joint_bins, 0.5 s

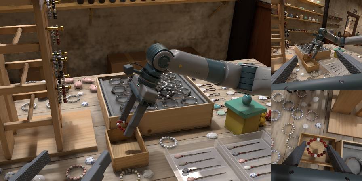R joints 60 41 -51 100 -110 85 1, 694 -205 123, 30 32 -90, 73 -69 0, 71. L joints 31 42 -13 112 -64 61 -30, 579 153 303, 20 -98 -7, -95 -21 25, 128. Torso joints 605. Camera 264 446 666, 45 -76 -46, -86 -51 0

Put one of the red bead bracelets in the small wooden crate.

107 124 121 116 110 102 122 131 128 128 128 128 128 128 128 255 128
